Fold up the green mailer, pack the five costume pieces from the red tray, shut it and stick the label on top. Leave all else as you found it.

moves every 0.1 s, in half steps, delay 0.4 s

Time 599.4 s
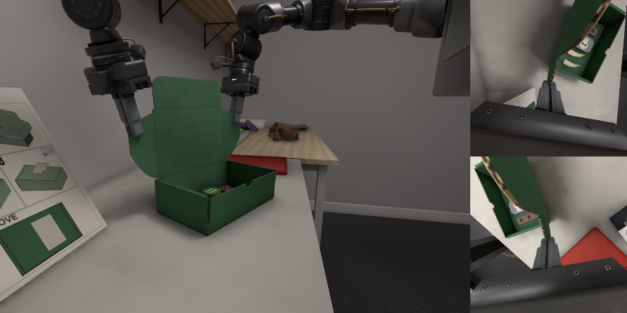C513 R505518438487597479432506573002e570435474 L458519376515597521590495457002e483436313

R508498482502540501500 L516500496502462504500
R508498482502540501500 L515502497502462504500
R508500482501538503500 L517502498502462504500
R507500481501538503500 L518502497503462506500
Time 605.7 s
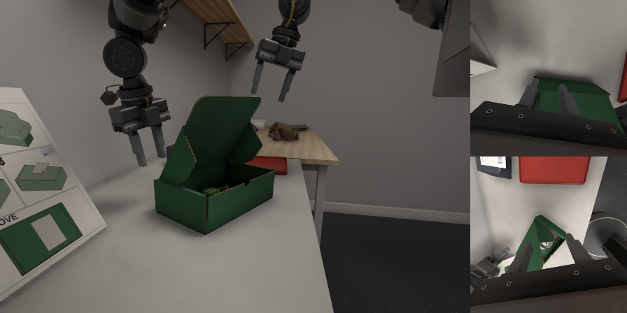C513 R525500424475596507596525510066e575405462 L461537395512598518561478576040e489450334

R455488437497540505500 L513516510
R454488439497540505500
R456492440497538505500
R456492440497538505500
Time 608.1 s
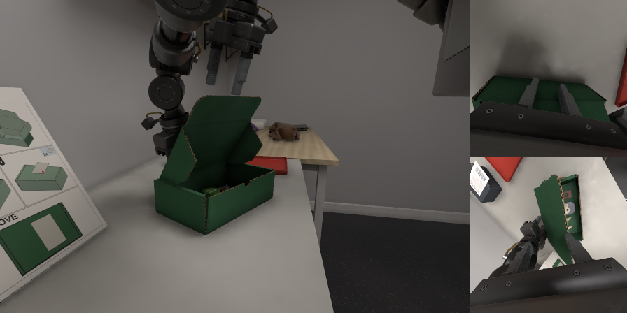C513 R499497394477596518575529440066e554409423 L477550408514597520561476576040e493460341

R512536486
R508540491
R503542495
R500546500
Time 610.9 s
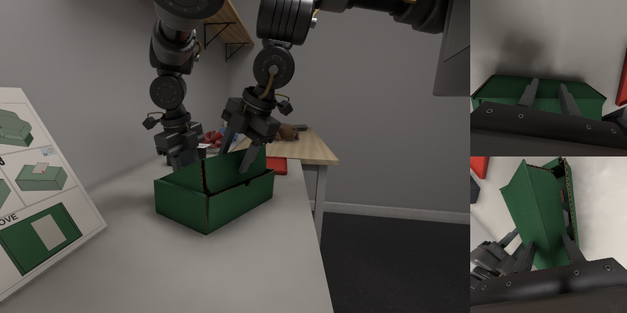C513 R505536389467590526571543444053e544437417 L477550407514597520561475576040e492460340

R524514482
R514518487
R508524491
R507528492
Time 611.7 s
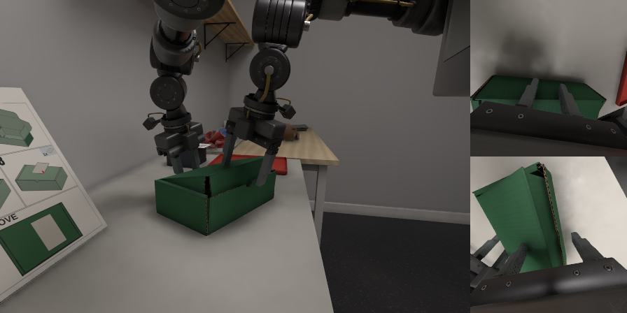C513 R510541385478596516575527440087e544441421 L478551407514597520561475576040e492460340

Re500516504
R502504501
hold
hold
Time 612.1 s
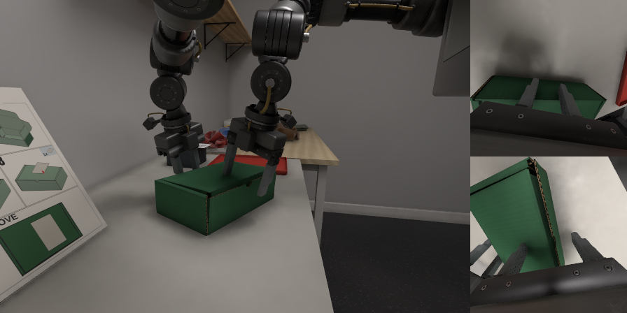C513 R511546384478596516575527440087e543446421 L478551407514597520561475576040e492460340

R502474501 L496466502
R501446503499502497500 L494434503
R503430499 L494414506
R505436496 L499422506
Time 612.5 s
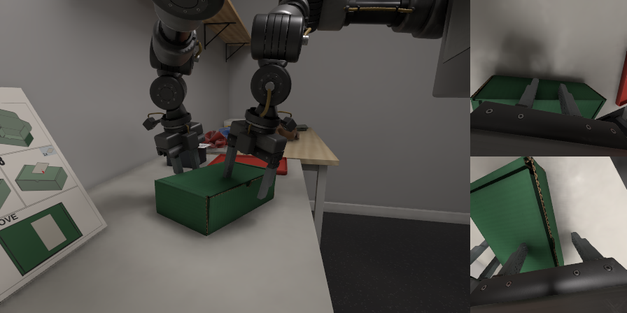C513 R511547384478596516576527440086e543448421 L478551407514597520561475576040e492460340

R504460498 L497448505
R500486500500500500500
hold
hold
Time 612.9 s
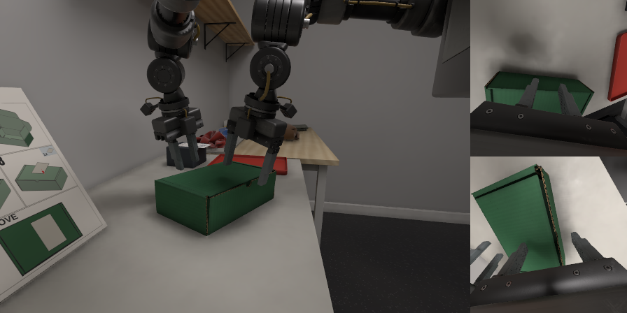C513 R511539384479597516575526440086e544442423 L477540408514597520561475576040e491453340

hold
hold
R503500499 L503498499
L502500501
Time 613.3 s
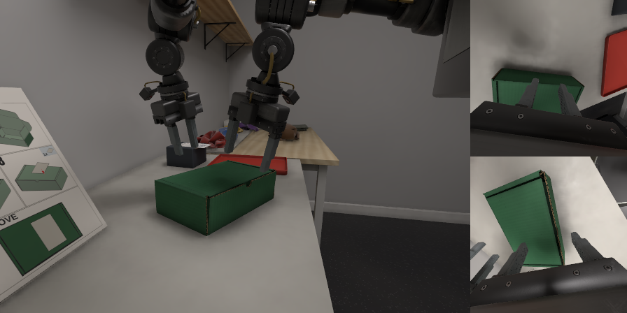C513 R512533384479597516575526440086e544438423 L476533408514597520561476576040e492449340

R502500501
L502500501
hold
hold
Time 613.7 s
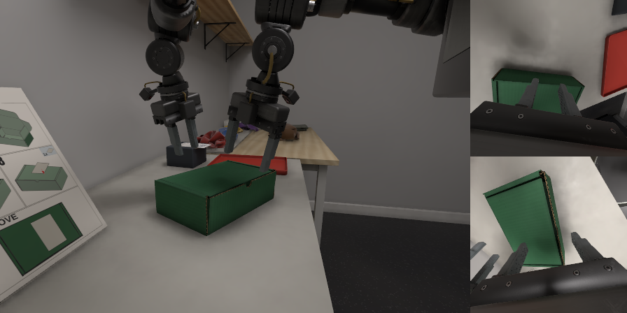C513 R512533384479597516575526440086e544438423 L476533408514597520561475576040e492449340

B500500505
B500500519
R499500497 L499500497 B500500537
L497500494 B500500551
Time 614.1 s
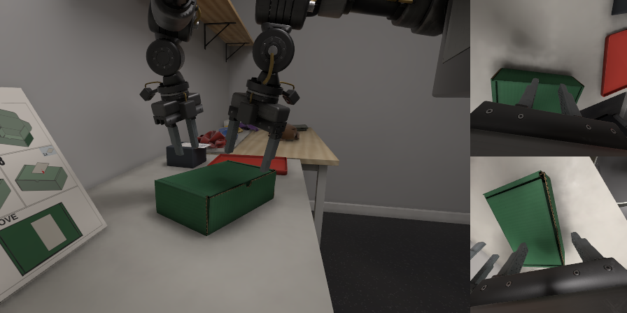C513 R512533384479597516575526440086e544438423 L477533409514597520561475576040e492449340

B500500558
B500500557
B500500548
B500500532
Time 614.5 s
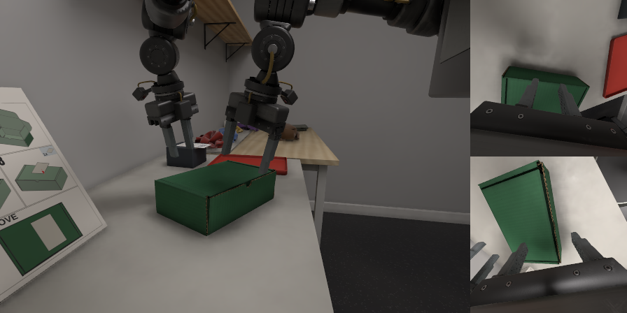C513 R510533378478597514579526444086e540438419 L473533401513597520556476579040e492449333

hold
R500500504 L501500505
hold
hold
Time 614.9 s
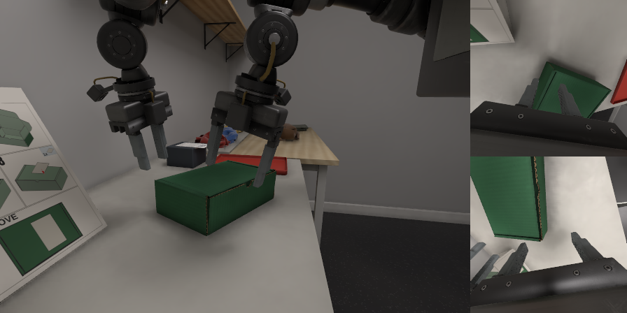C513 R506533358476597511587526458086e529438404 L465533374510597523543475587040e496449311

hold
R500500504500500500461 L502500501501500498460
R492498542501498503500 L510500515504494489500
R487498583501498505500 L517500531507488481500
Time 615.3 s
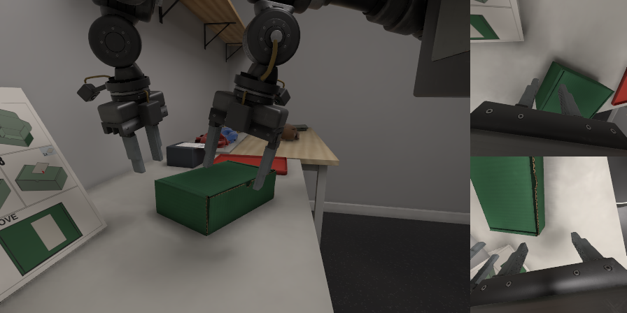C513 R505533357476597510588526460086e527438402 L465533372509597523541475588040e496449309

R484498604501498505500 L522500542508486474500
R482498607501496505500 L522500542509486473500
R480500606504496505500e513488590 L522500538509486473500
R480500604504498505500e517488586 L519500532507486476500
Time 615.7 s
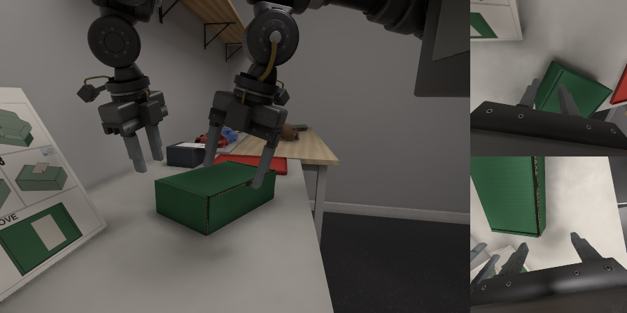C513 R505533359475596511588527460077e527438405 L466533373512596524539473588031e497450310

R481500602501498505500 L511498520504492486500
R483502606501496505500
R484502604501496505500 L501500503501500498500
R483502601503498506500
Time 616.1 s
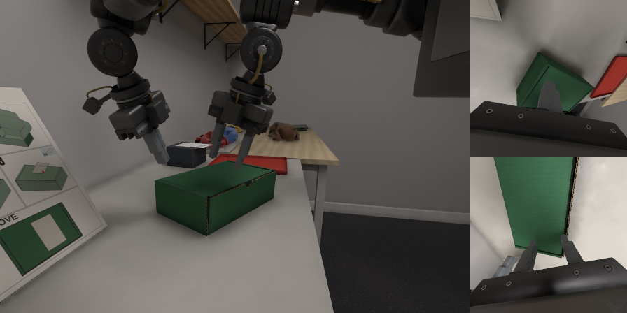C513 R500533382471595511587531463047e529436425 L470533381527591532523462589000e500454320

R482504603503498506500e537500579
R480506606504496505500
R481502609503496506500
R482498607501498505500
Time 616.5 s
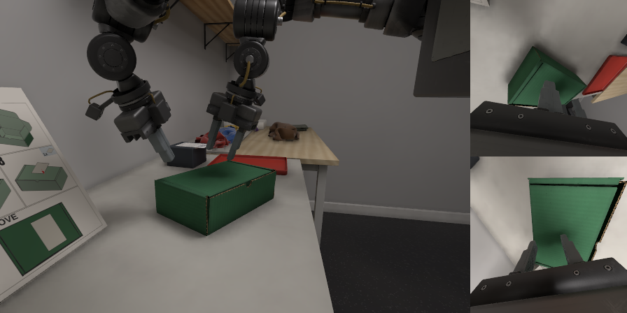C513 R496533404467594512587535465047e534436445 L472533384532588535517459589000e502456324

R481494605501498505500
R478494603503496506500e548500557
R479496601503496506500
R481496602501498505500
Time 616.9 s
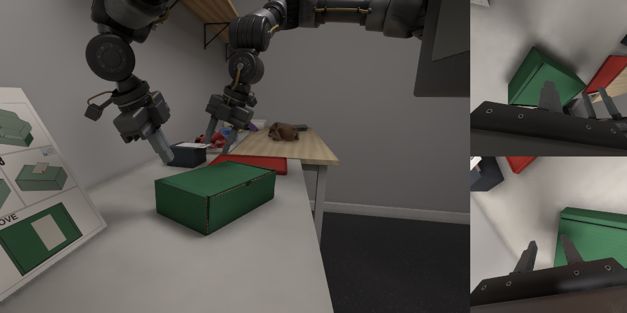C513 R492534426463592513586539468047e543437462 L471533384532588535517458589000e502456324

R482500607501498505500e553528556
R483502610503496506500
R483500610503496506500
R484500604503498506500
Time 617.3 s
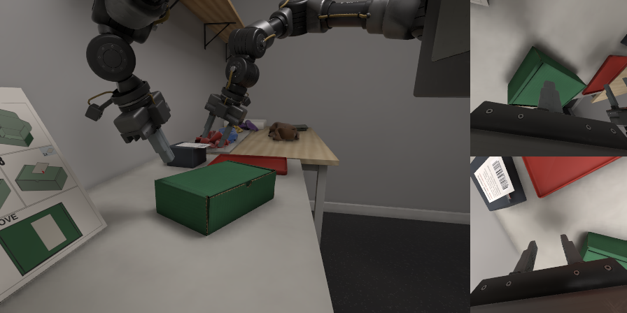C513 R487533448459590514585543471047e553438475 L472533384532588535517458589000e502456324

R486512596503498506500
R488524581e524536518
R493518549501498503500e516528512
R496508519e504516505
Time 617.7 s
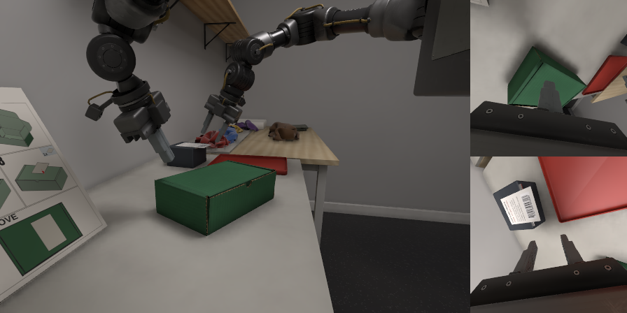C513 R483534471455588514584547473047e563443485 L472533384532588535517458589000e502456324

L501498498
hold
hold
hold
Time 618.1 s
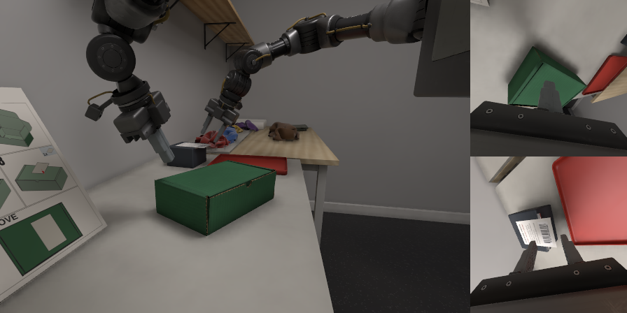C513 R481537487453587514583549475047e568448489 L471533384532588535517458589000e502456324

L499500502
R498500499
hold
hold
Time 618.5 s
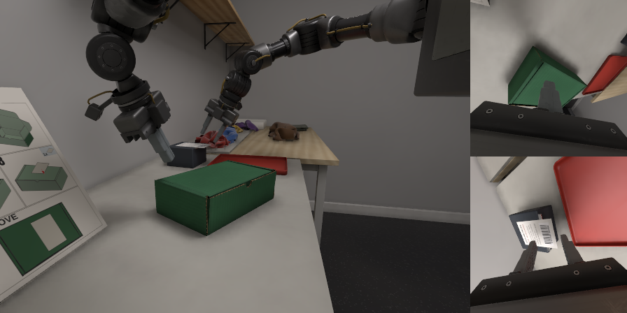C513 R481537487452587514583550475047e568449489 L472533384532588535517458589000e502456324

hold
L500500500
R492506502
R479518504
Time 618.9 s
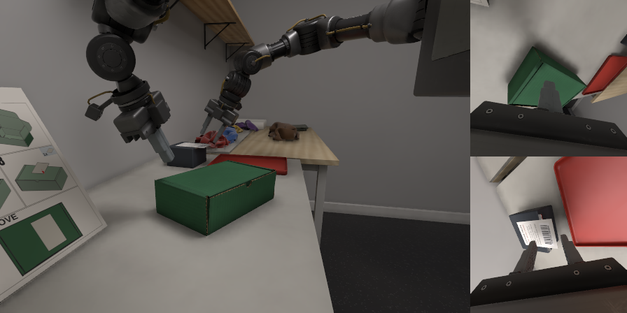C513 R480537488452587514583550475047e568449489 L471533384532588535517458589000e502456324

R468532507500502500500
R465544508
R474532506
R486500504
